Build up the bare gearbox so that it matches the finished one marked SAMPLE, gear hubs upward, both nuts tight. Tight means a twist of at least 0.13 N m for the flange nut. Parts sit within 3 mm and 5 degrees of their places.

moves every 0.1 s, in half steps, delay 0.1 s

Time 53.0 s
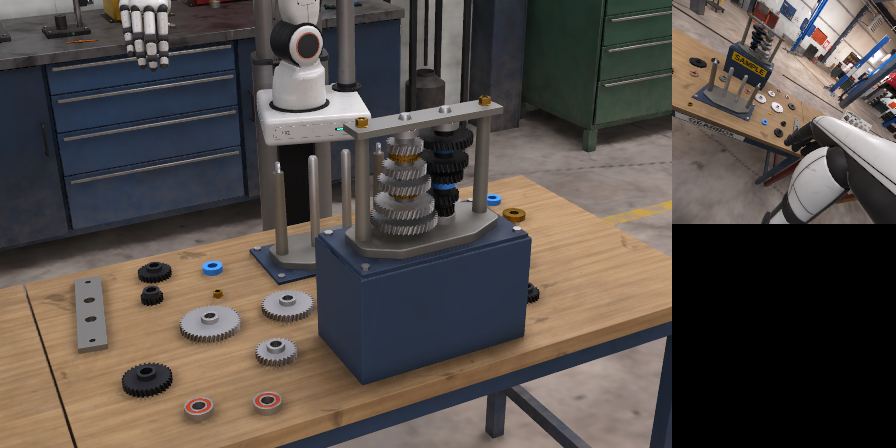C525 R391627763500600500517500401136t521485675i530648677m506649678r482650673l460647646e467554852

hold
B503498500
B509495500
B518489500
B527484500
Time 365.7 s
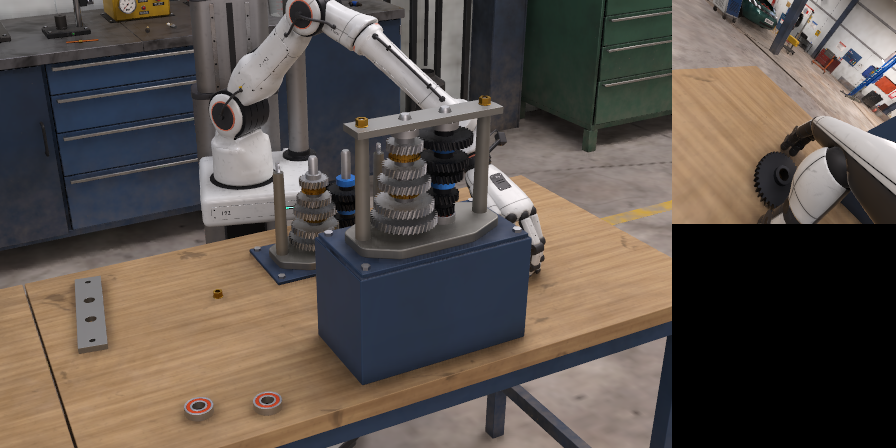C525 R582712661501600499562499421114t521499677i534634678m509634678r486557594l470555584e483598735

hold
Rm501501500
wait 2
Rt500504500i500496500m500494501
Rt500510500i500491500m500488501
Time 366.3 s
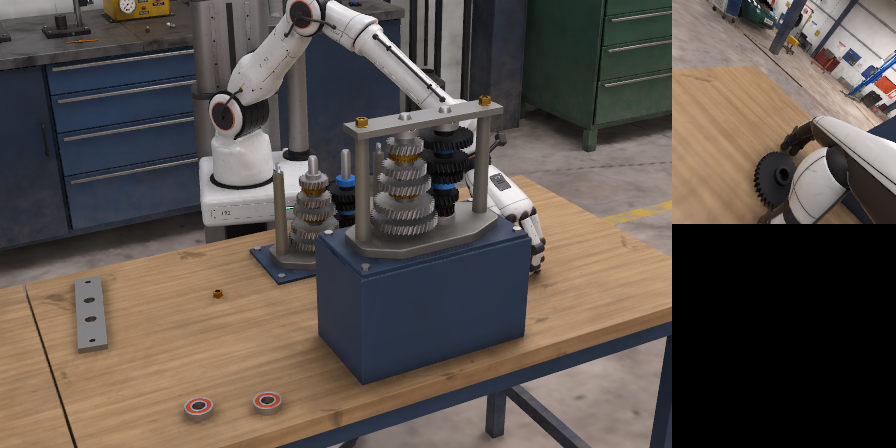C525 R582712661501600499561499421114t521499677i534633678m509634678r486557594l470555584e483598735

R497502503t500511500i500490500m500488500
Rt500510500i500490500m500488500
R496502502t500510500i500490500m500488500
Rt500510500i500490500m500495500
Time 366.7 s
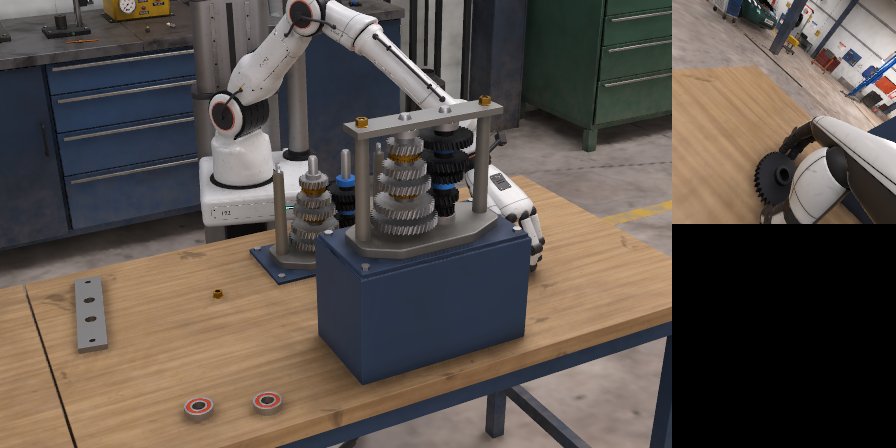C525 R582712661501600499562499421089t521510677i534621678m509621678r486557594l470555584e483598735

R496500502t500498500i500501500m500499500
Rt500512500i499496500m500494499r500501498l500500498
R497502503t501527498i498488499m499486498r500500496l501500496
Rt502537495i498481498m499481496r500500496l501501496
Rr500500496l501501496
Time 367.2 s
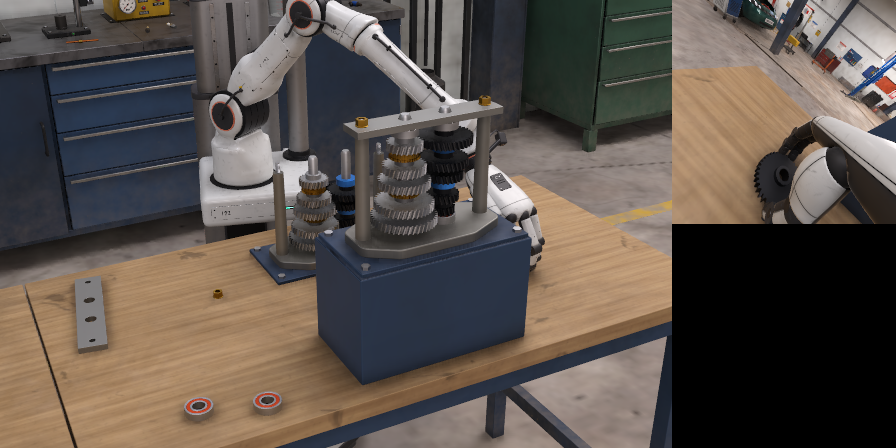C525 R582712661500600500562500421083t521514677i534619678m509619678r486557591l470555582e483598735

R496500502t503538494i498480498m500479496r500500496l501501496
Rr500501496
Rr500501496l500501497
Rr499501496l500501497
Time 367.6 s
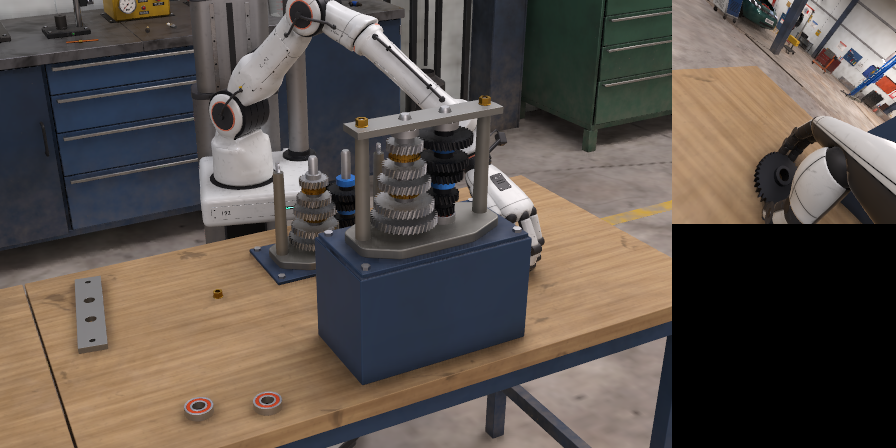C525 R582712661500600500562500421082t521515677i534618678m508618678r486558586l471557577e483598735

R499496501
Rr499501497l500501497
R496492502
R496486502
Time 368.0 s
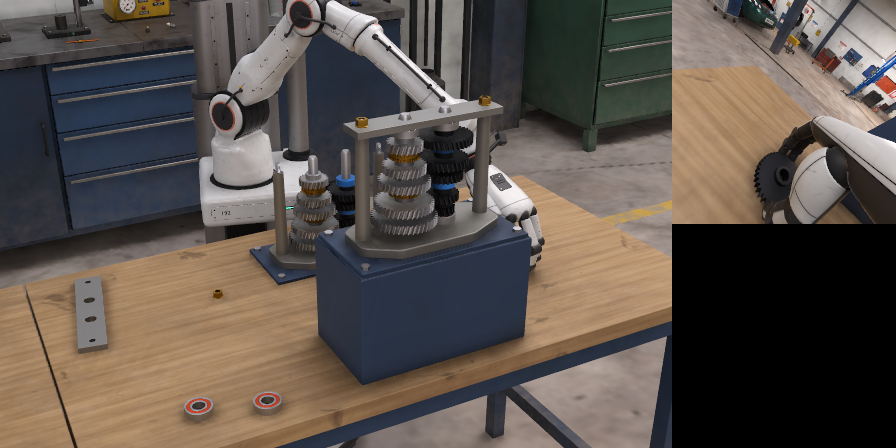C525 R582712661500600500562500421082t521515677i534618678m508618678r486558581l470558573e483598735

R499476501i498480498r500502499l500501499
R500462500
R500446500
R496428502r500502499
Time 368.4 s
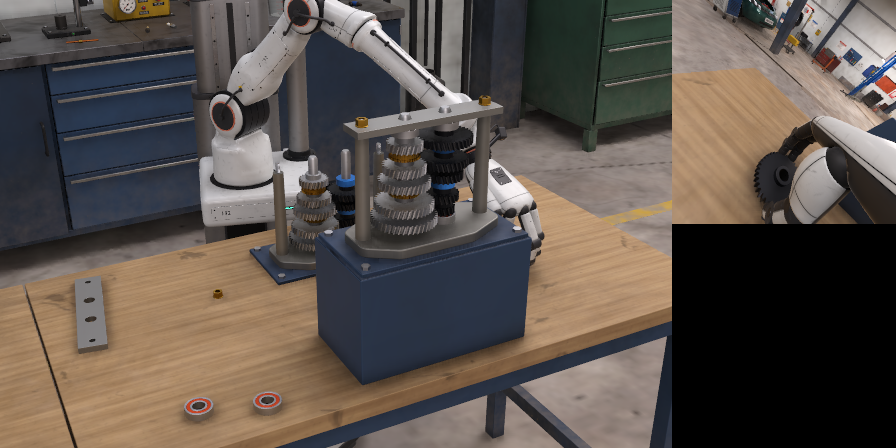C525 R582708661500600500561500421082t522514677i534618678m508618678r486560580l469559572e482597736

R493412505
R486406509
R481404513
R475404516
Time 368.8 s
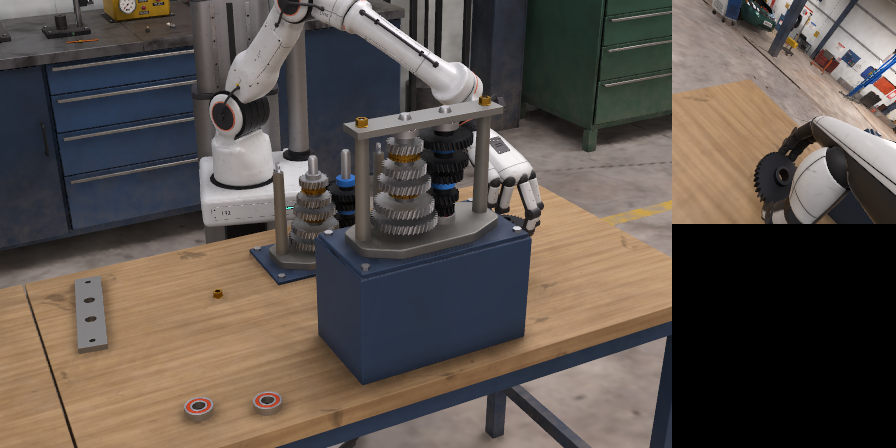C525 R580691662501600500561499421082t522514677i534618678m508618678r486562579l469559572e476592740

R471404520
R468408525
R465408525500496500500t501538494
R463410524500490500500
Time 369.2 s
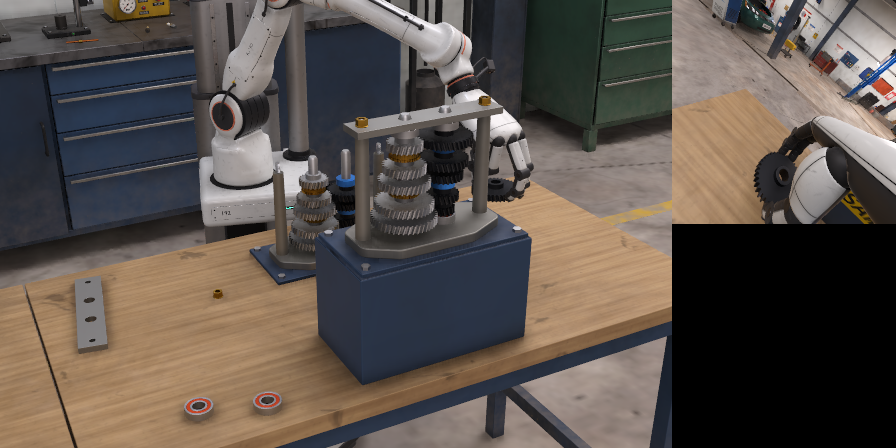C525 R574671666501600499562499421082t522514677i534618678m508618678r486562579l469559572e467585746

R455416524501488501500
R446422525501486501500
R433432524501484501500
R421446523501482501500
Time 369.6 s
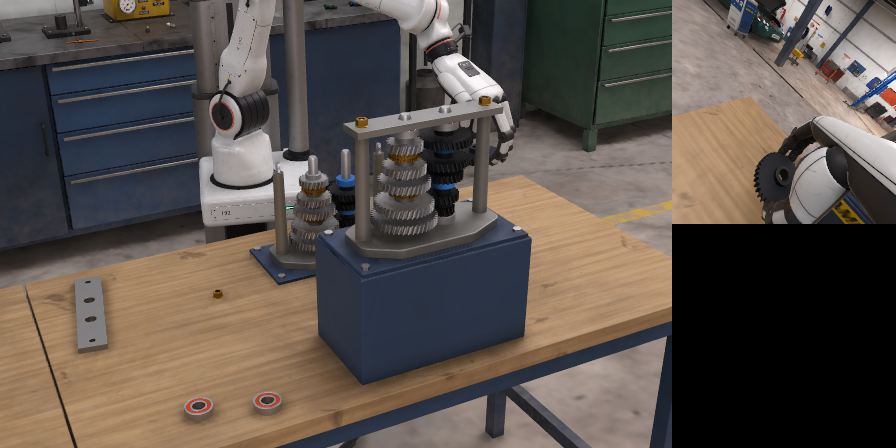C525 R564655671501600499569498428082t522514677i534618678m508618678r486562579l469559572e456580753

R414460522501482501500
R412472521501482501500
R408478520501482501500
R405482517501482501500
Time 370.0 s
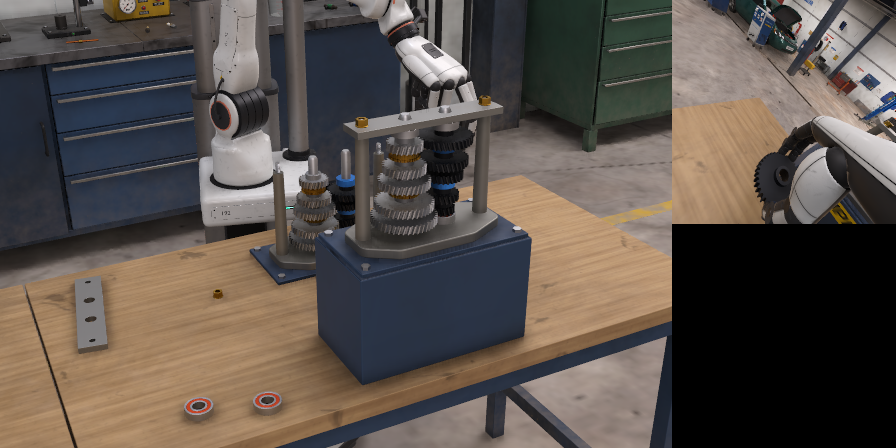C525 R546648676502600499578498438082t521514677i534618678m508618678r486562579l469559572e442576762

R403484516503482503500
R403490516503482503500
R404494512501482501500
R404498509500484503500
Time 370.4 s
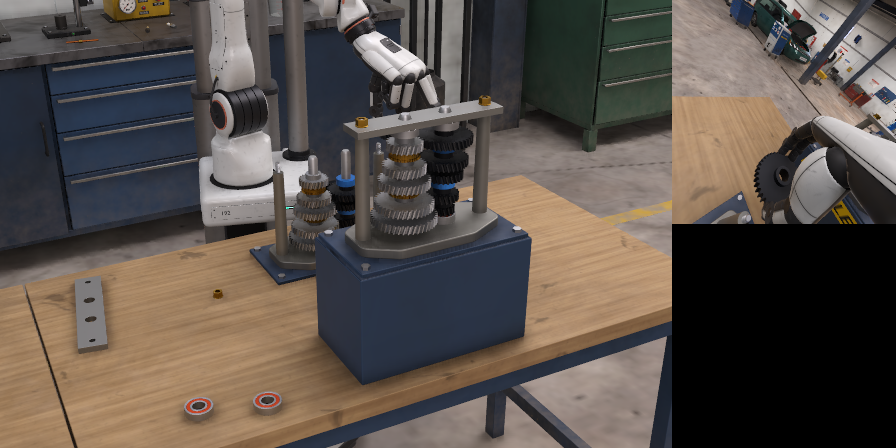C525 R526646680502600499586498450082t521514677i534618678m508618678r486562579l469559572e431576773

R407502509502486504500
R413504508503490503500
R425508506503492503500
R441514504
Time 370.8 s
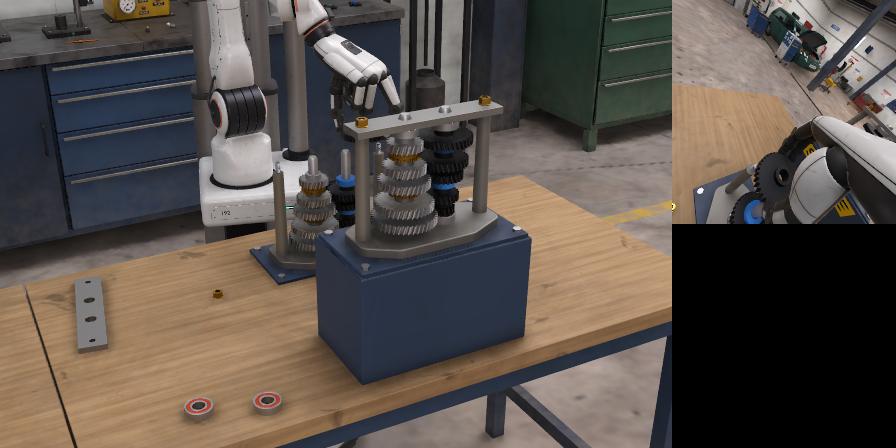C525 R507647681502600499591498458082t521514677i534618678m508618678r486562579l469559572e426577783

R459520501
R477522501
R489516501
hold
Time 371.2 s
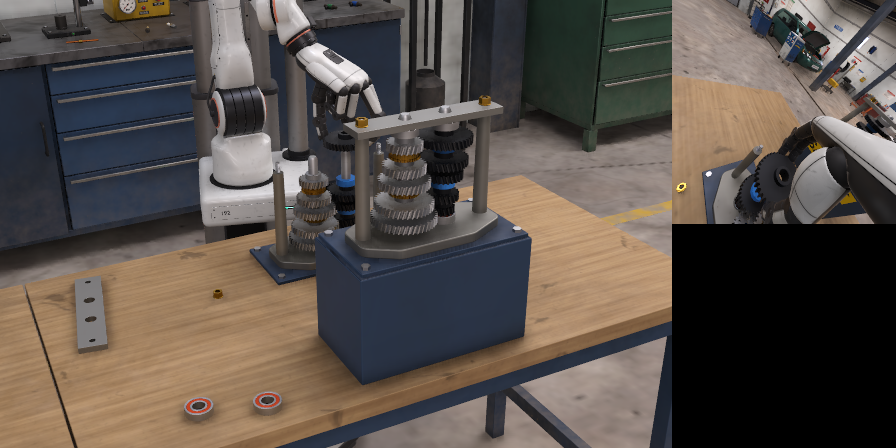C525 R499652682501600500591499459082t521514677i534618678m508618678r486562579l469559572e427578786

hold
hold
R500498500
R499502499
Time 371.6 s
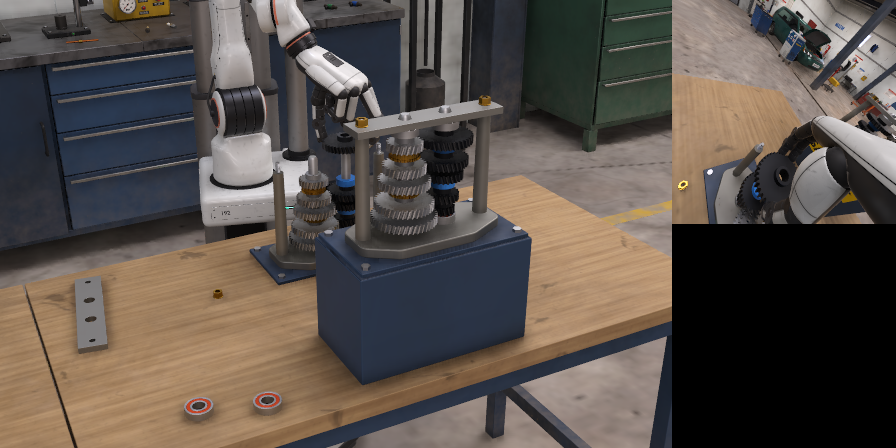C525 R499653682501600500591499459082t521514677i534618678m508618678r486562579l469559572e427578786

R499504499499498501500t500538494m501480496
R499504499
R499504499500500500500
R497504500
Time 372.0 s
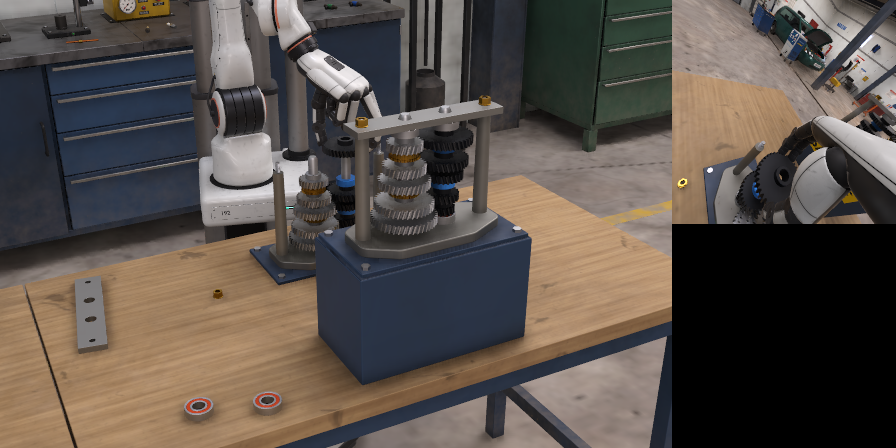C525 R499655681500600500592500460082t520514677i534617678m509618678r486562579l469559572e427577785

R499504501
R499504501
R499506501
R499506499t503538494
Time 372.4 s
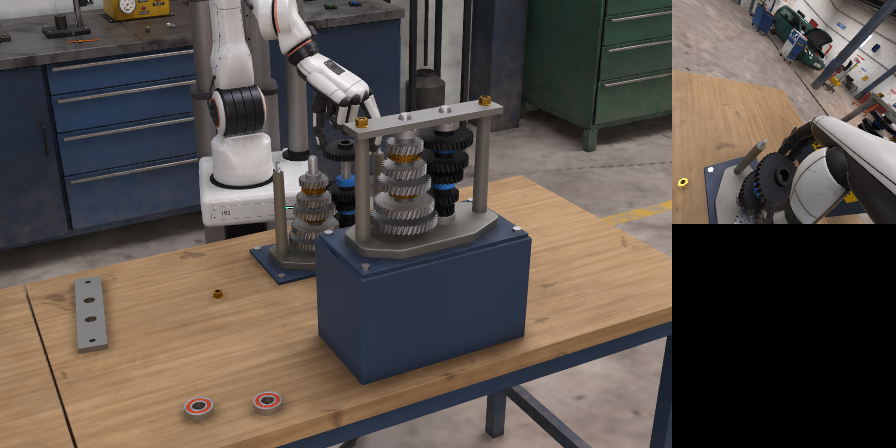C525 R499657682500600500592500460082t520515677i534617678m509618678r486562579l469559572e427577785

R499504499
R497504500
R497504500
R497504500
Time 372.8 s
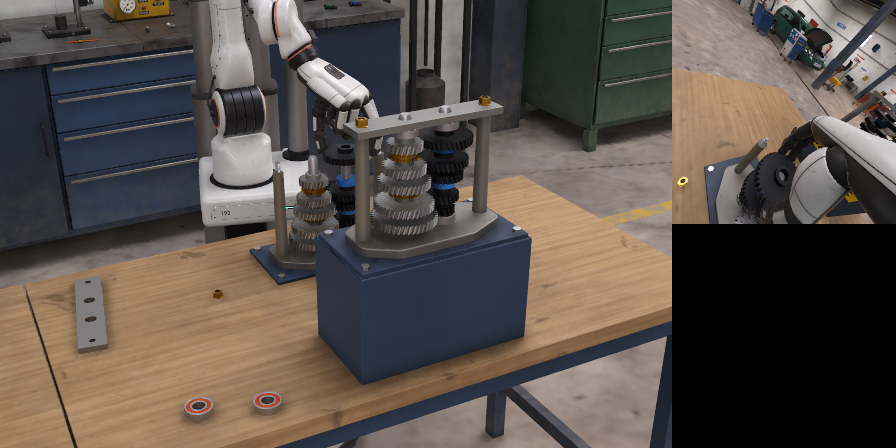C525 R499659681500600500592500460082t521514677i534617678m509618678r486562579l469559572e427577784

R499504501
R499506501
R497506500
R497506500
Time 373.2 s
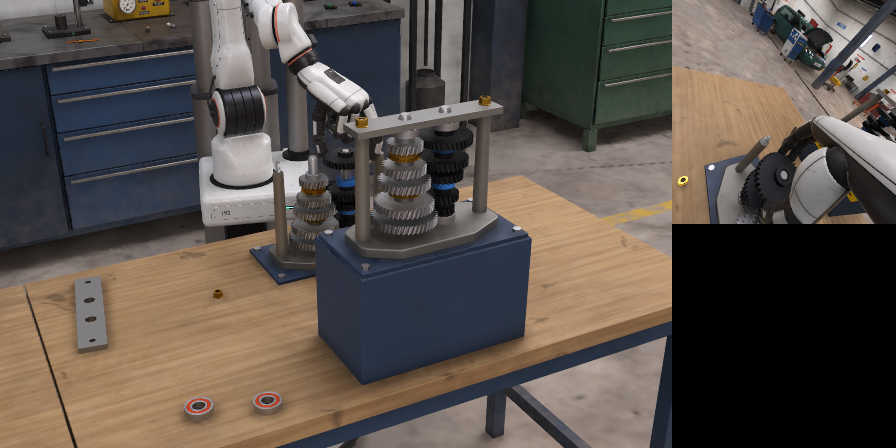C525 R499662682500600500592500460082t521514677i534617678m509618678r486562579l469559572e427577784

R499506501
R500506500
R499506499
R497504500
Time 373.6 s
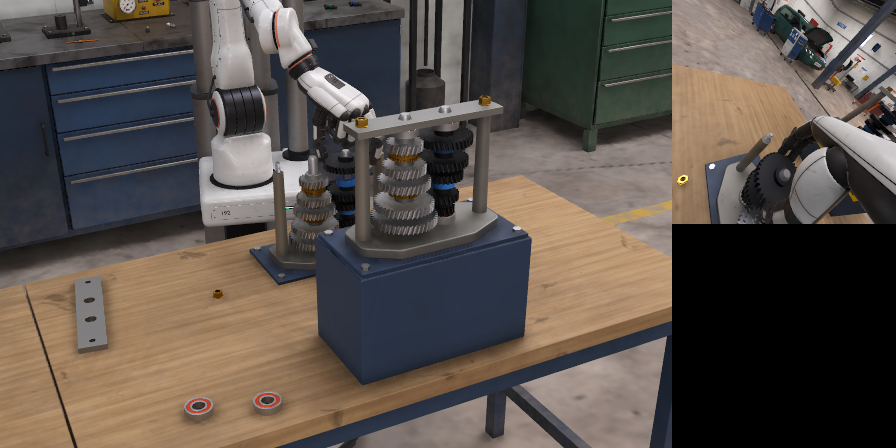C525 R499664681500600500592500460082t521514677i534617678m509618678r486562579l469559572e428577784

R497506500
R497506500
R497506500
R499506499
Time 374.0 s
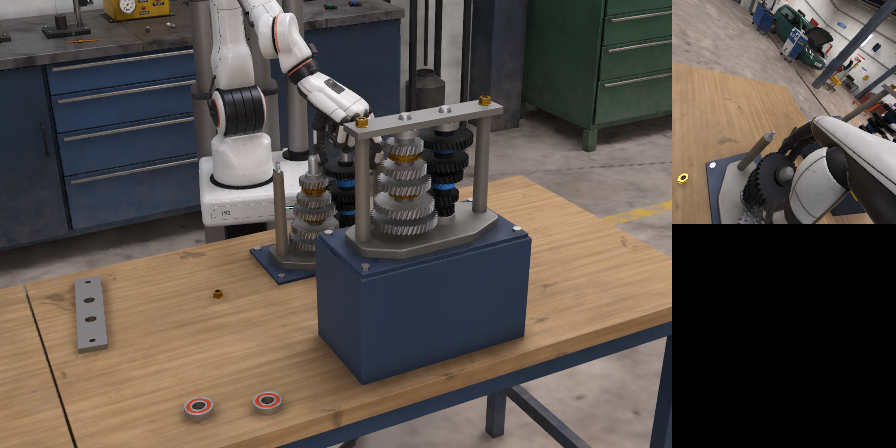C525 R499666681500600500592500460082t521514677i535617678m509618678r486562579l469559572e428577783

R499506499
R499506501
R499506501
R497504500
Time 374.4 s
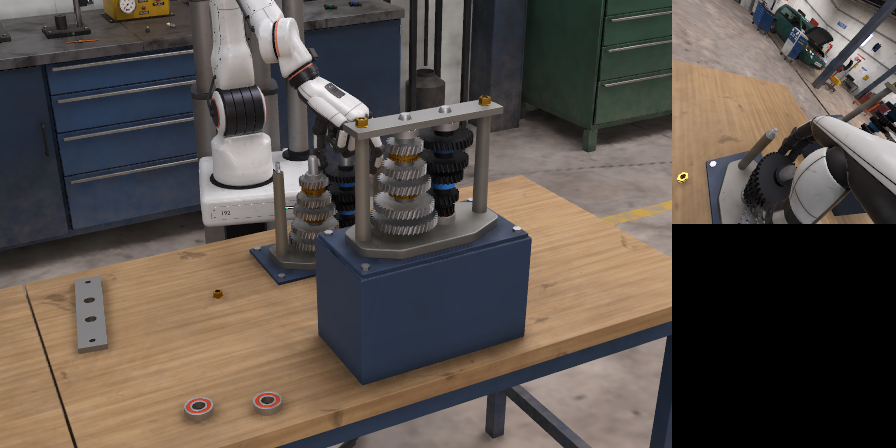C525 R499669681500600500592500460082t521514677i535617678m509618678r486562579l469559572e428577782

R499500499
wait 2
Rt502536494i497481498m501481496
R497498500t500518499i498491500m500491499
Rt500499500i500501500m499500500
Rm500501500
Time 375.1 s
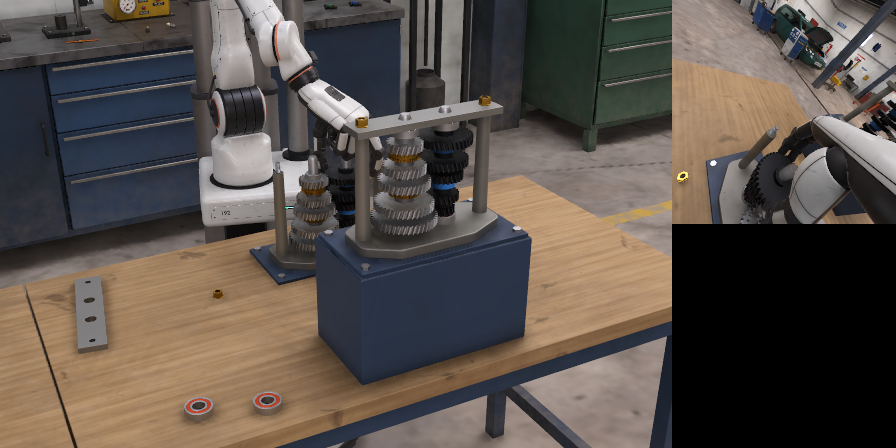C525 R499670681500600500592500460083t522514677i535618678m509618678r486562579l469559572e428577782

Rt500499500i500501500m500501500
Rt500499500i500502500m501502500
Rt500497500i500503500m500503500
R499500501t500492500i499509500m500509500r500500504l500499502
Rr500497508l501497508
Rr500498505l501498505
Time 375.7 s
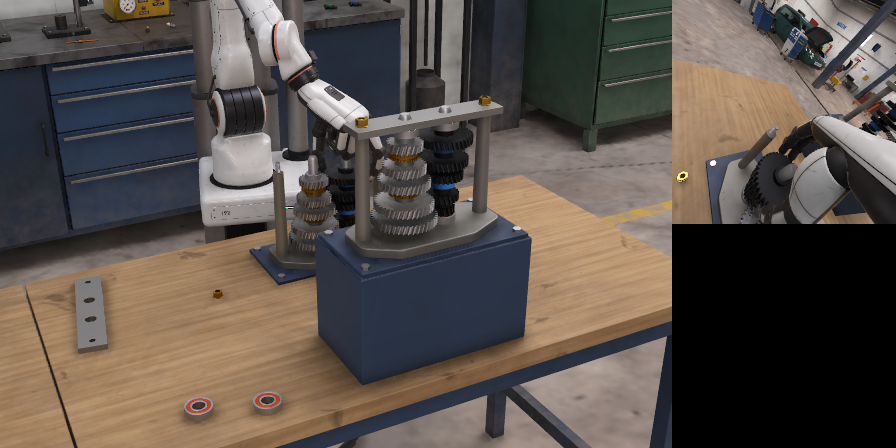C525 R499670681500600500592500460095t522508677i535624679m509624678r486561580l469559572e428577782

Rr500497507l501498508
Rr500498506l501499506
Rr500499506
R500490500l500500502
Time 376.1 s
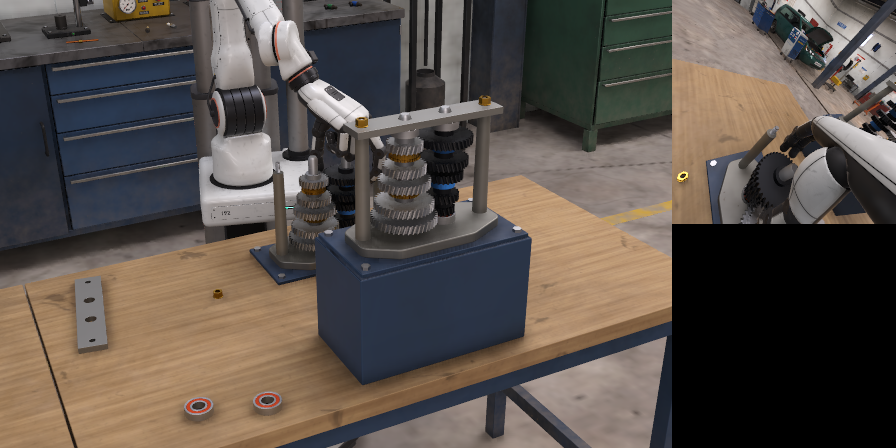C525 R499670681500600500592500460104t522503677i534629678m509629678r486557590l470556582e428577782

R500480500r500500502
R497466500
R497454500
R499442501
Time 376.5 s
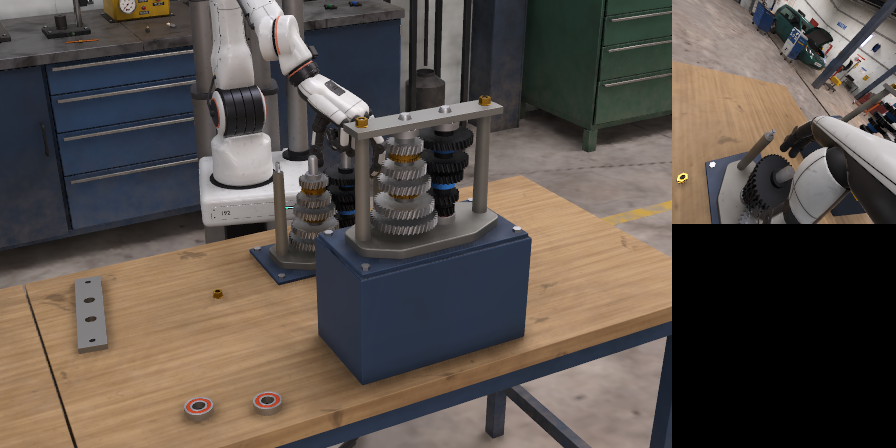C525 R499666681500600500592500460104t522503677i534629678m509629678r486557594l470556584e428577783

R499434501
R497432500
R499434499
R499454499
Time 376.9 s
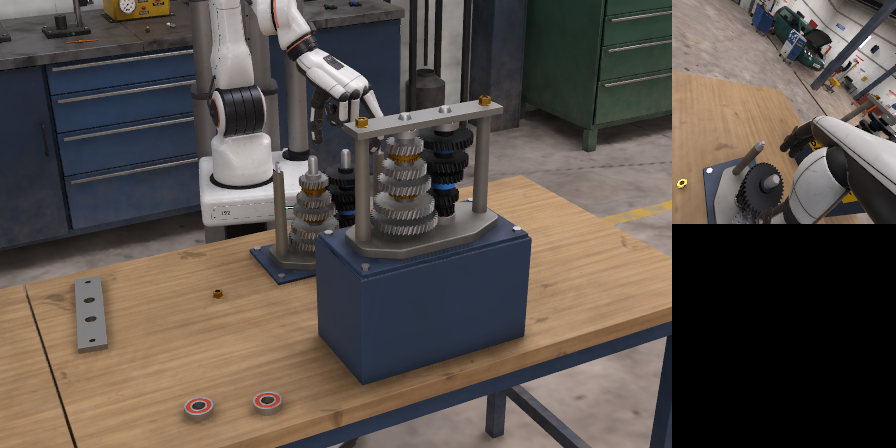C525 R499652682500600499592500460104t522503677i534629678m509629678r486557594l470556584e427577786

R499482501
R499498501
hold
hold
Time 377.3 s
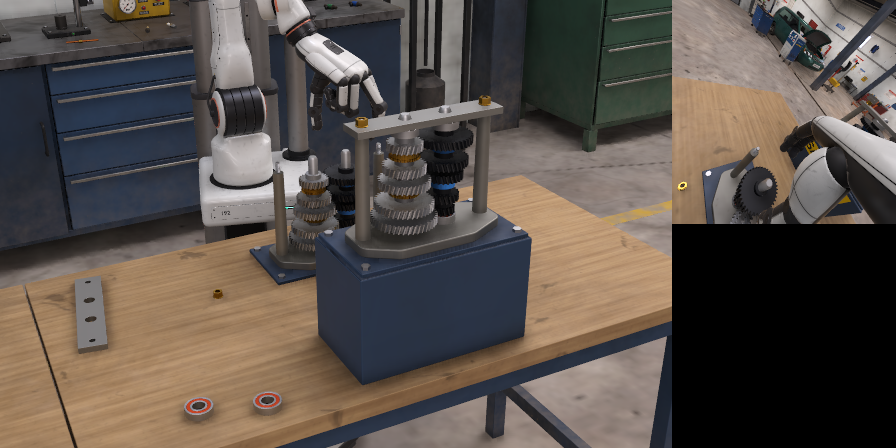C525 R499647682500600500592500460105t522503677i534629678m509629678r486557594l470556584e427578786

B502496500
B507486500
B513473500
B519461500
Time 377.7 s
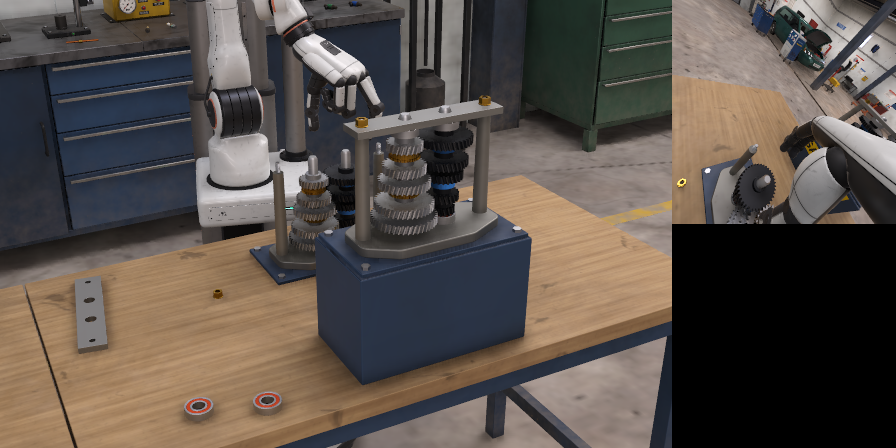C525 R496647679500600500592500460105t522503677i534629678m509629678r486557594l470556584e424578784

B522453500
B525448501
B525448501
B523452500
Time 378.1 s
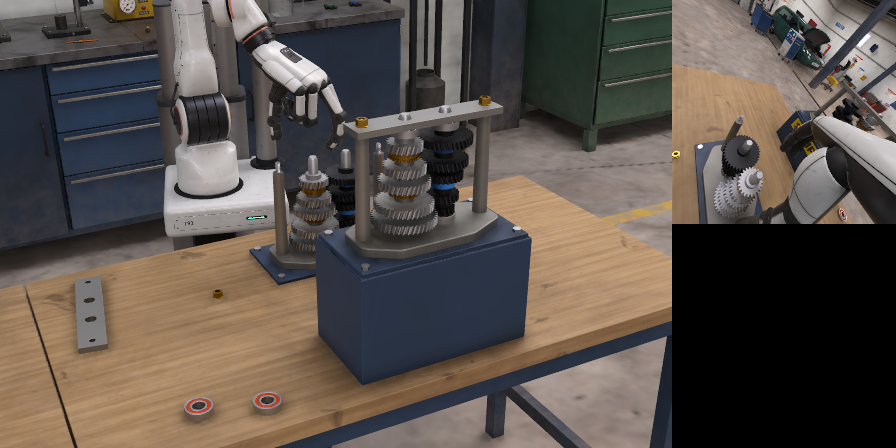C525 R476647666500600500592500460105t522503677i534629678m509629678r486557594l470556584e407578772

R500498500 B519459500
B514470500
B508483500
hold
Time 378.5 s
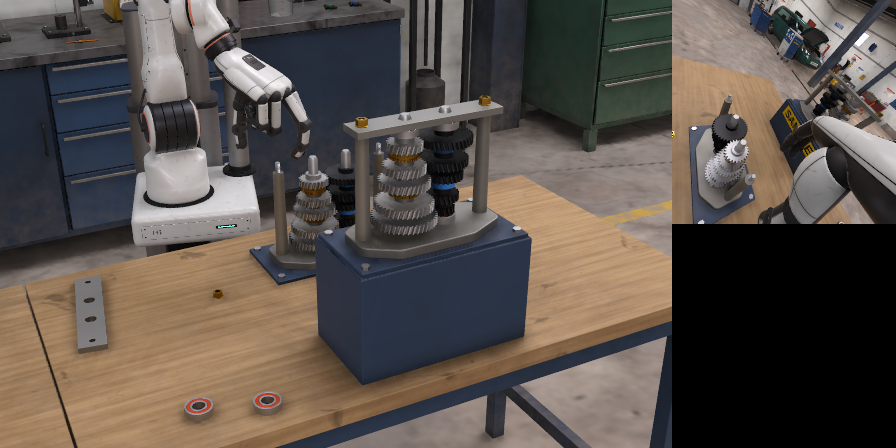C525 R461646655500600500592500460105t522503677i534629678m509629678r486557594l470556584e390577760

hold
hold
hold
hold
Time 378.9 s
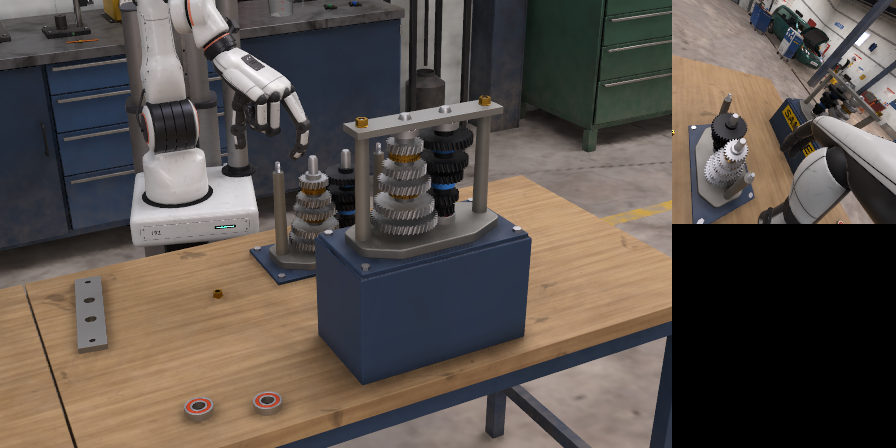C525 R462647655500600500592500460105t522503677i534629678m509629678r486557594l470556584e389577759

hold
R484506478500502500500m500498500
R467514455500506500500t500506500i500494500m500492500
R456520438500508500500t499510500i500490500m500488500
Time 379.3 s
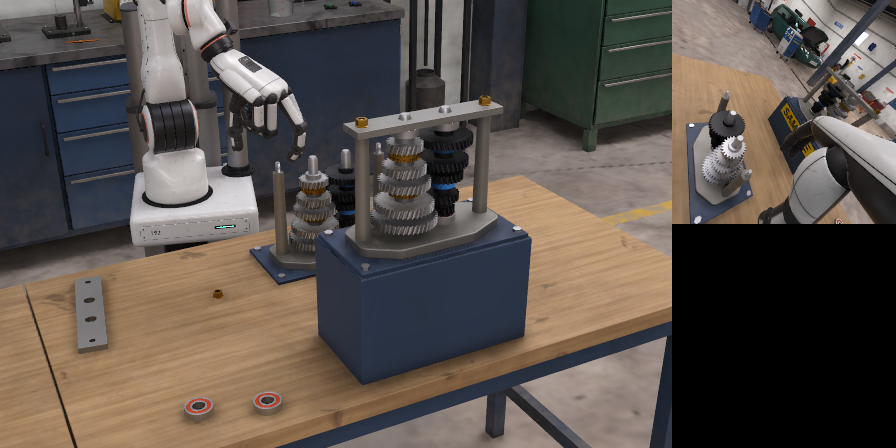C525 R460647652500600500591500459104t522503677i534629678m509628678r486557594l470556584e390577759

R452522431500510500500t499510500i500490500m500488500
R451522425500512500500t500509500i500490500m500488500
R450522424500514500500t500509500i500489500m500495500
R450522424499516501500t500508500i500496500m500495500
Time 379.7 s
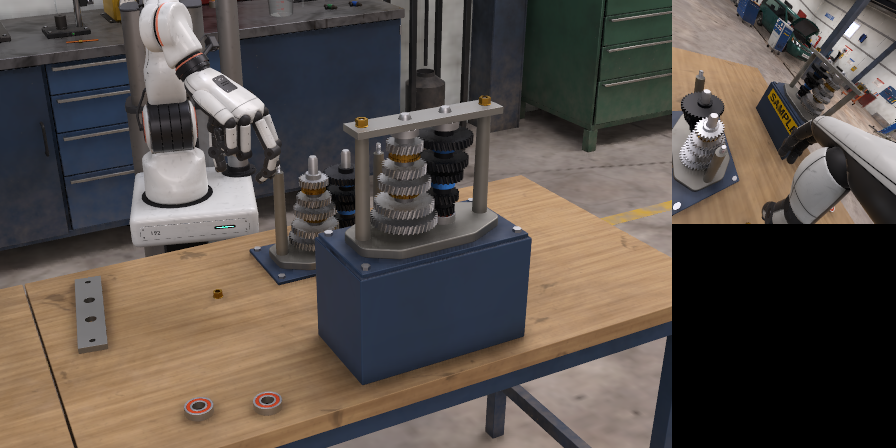C525 R449652637501600501588500452076t521516677i534615678m508612678r486557594l470556584e395576750

R453522424497516500500t500498499m500498499
R458524420497516500500t500506499i499495499m500494499r500500498l501500499
R464528420499518501500t500501500i500497500m500499500r499500500l501500500
R475530417497518503500t500503500i500498500m500499500
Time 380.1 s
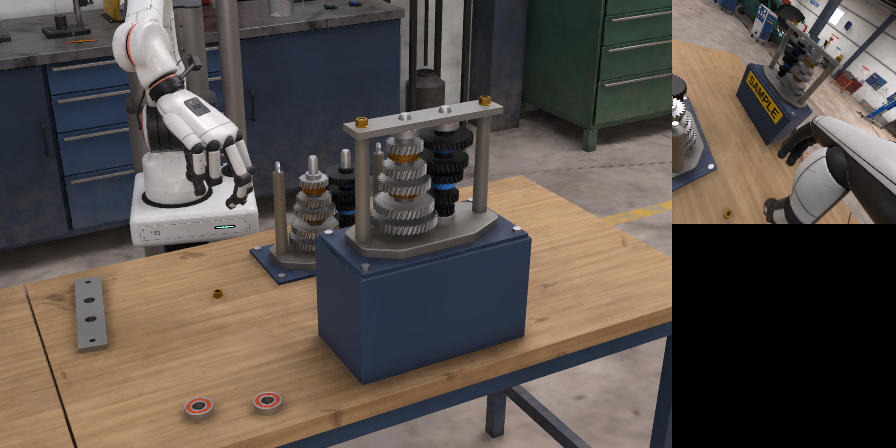C525 R440658619501600501581500441065t521522676i533609678m508607678r486557593l470556584e397576737

R486532413496518502500t500501500m501502500r500500501l500500501
R500534415497518500500
R512536417497518500500m500501500
R521536419496518502500
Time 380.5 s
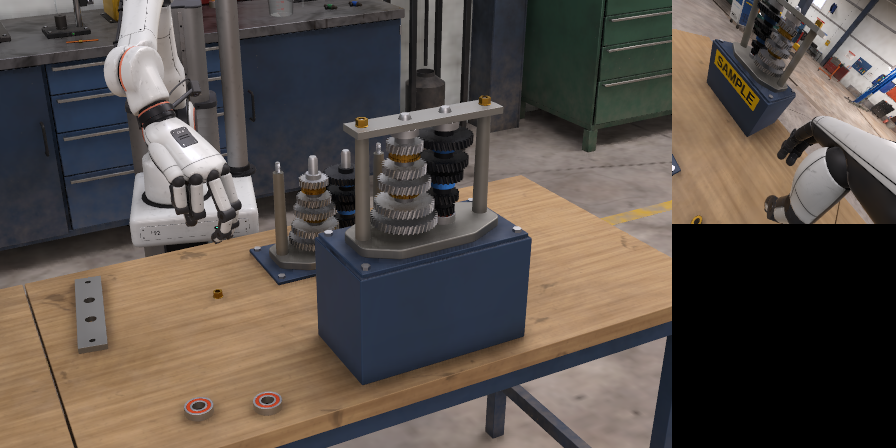C525 R437665601501600502572501431064t521523676i534609678m509609678r486557594l470556585e399578721

R524534422494518500500
R526534422496516499500
R529536422496514499500
R529538419496514499500
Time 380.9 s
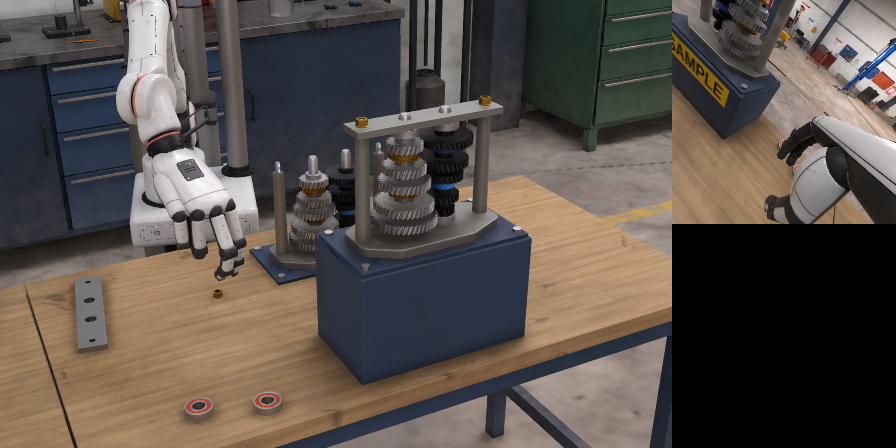C525 R442673583500600502563501423064t521524676i534609678m509609678r486557594l470556585e402584706

R530536420494514500500
R532534422494512500500
R536534423496510499500
R542536425496506499500
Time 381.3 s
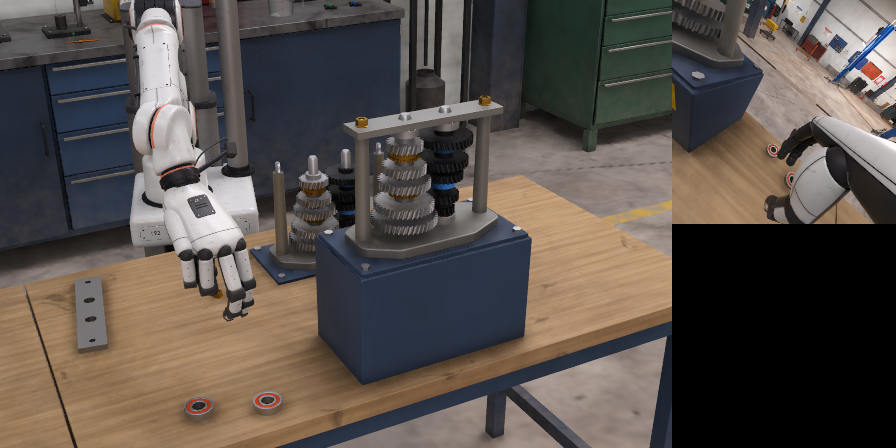C525 R448682565500600502556501417064t521524676i534609678m509609678r486557594l470556585e406593690

R548536430
R551538433
R553542437
R549550447
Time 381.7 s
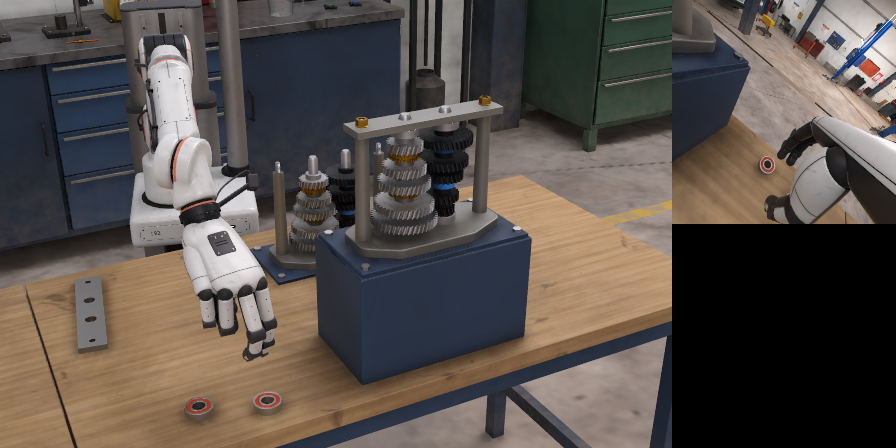C525 R458691549500600502554501416064t521524676i534609678m509609678r486557594l470556585e412609675

R539554462
R527552476
R516546488
R510536495
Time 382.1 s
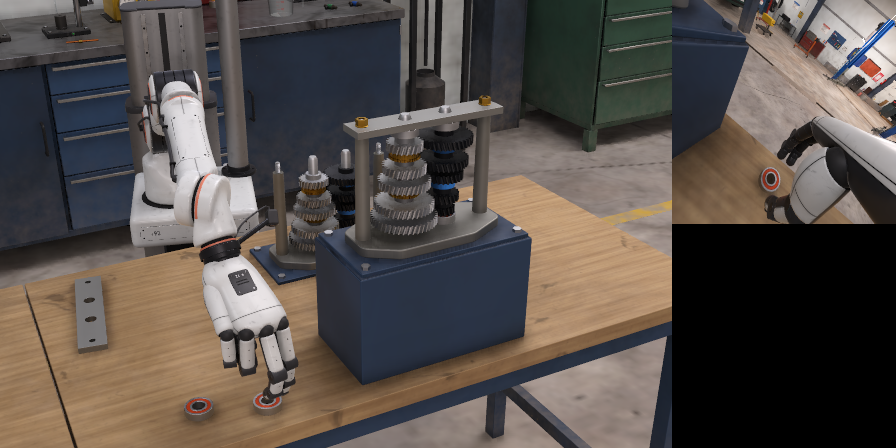C525 R465703541500600501554501416064t521524676i534609678m509609678r486557594l470556585e417624666

R503526500
R500514500
R499504501
hold
